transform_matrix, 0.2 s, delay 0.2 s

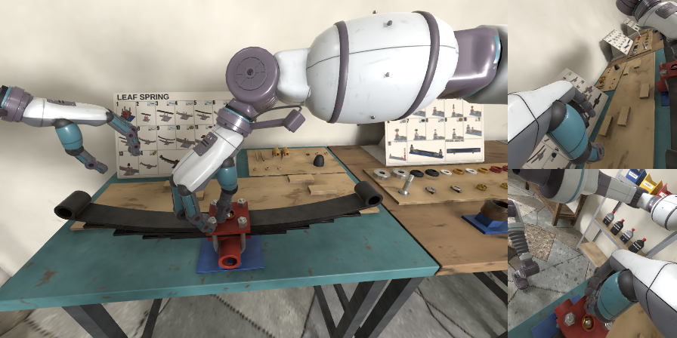R 543 53 122, 0 -2 -100, -48 88 -2, 6, tips 21 42 153, 33 69 154, 8 68 153. L 719 297 169, 17 -20 -97, -63 73 -26, 57, tips 21 -19 153, 30 -97 155, 6 -96 155. Base. Head -4 31. Camera 271 -7 391, 85 -6 -52, -7 -100 0
right matrix: -0.877 -0.480 -0.004 0.543 -0.480 0.877 -0.020 0.053 0.013 -0.015 -1.000 0.122; gripper: 0.006; thumb: 0.021 0.042 0.153; index: 0.033 0.069 0.154; middle: 0.008 0.068 0.153
left matrix: -0.759 -0.629 0.171 0.719 -0.652 0.732 -0.199 0.297 0.000 -0.262 -0.965 0.169; gripper: 0.057; thumb: 0.021 -0.019 0.153; index: 0.030 -0.097 0.155; middle: 0.006 -0.096 0.155
base: 0.000 0.000 0.000
head: -0.070 0.542

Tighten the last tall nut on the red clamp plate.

right matrix: -0.988 0.153 0.001 0.542 0.153 0.988 -0.005 0.053 -0.002 -0.005 -1.000 0.123; gripper: 0.000; thumb: 0.023 0.058 0.147; index: 0.032 0.061 0.151; middle: 0.008 0.063 0.151
left matrix: -0.758 -0.629 0.170 0.718 -0.652 0.732 -0.198 0.298 0.000 -0.261 -0.965 0.169
